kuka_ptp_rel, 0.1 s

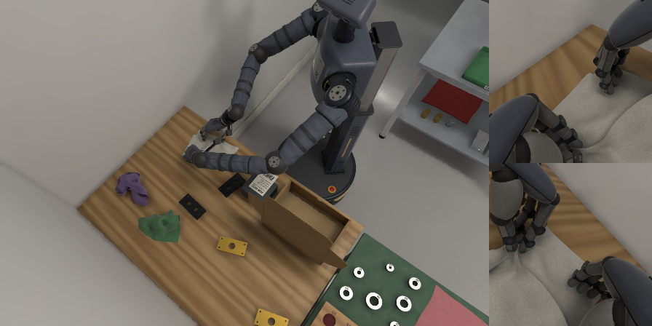R joints 61 -4 -88 66 20 -71 92, 591 128 17, 9 13 -99, 99 -14 7, 73, tips 16 4 124, 21 92 125, 4 92 125, -13 93 122, -27 93 108. L joints 59 34 -64 53 98 -53 -42, 657 223 19, -9 -13 -99, -69 72 -3, 0, tips 14 -41 124, 20 -54 126, 4 -52 125, -12 -47 121, -28 -49 109. Torso joints 729. Base. Camera 401 945 1386, 3 -45 -89, -100 3 -5

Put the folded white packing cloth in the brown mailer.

R: PTP_REL {A1 0.21, A2 0.26, A3 0.22, A4 0.77, A5 0.12, A6 -0.57, A7 -0.07}
R: GRIP(62.6)
L: PTP_REL {A1 -0.04, A2 -0.18, A3 0.32, A4 -0.43, A5 0.52, A6 -0.44, A7 -0.95}
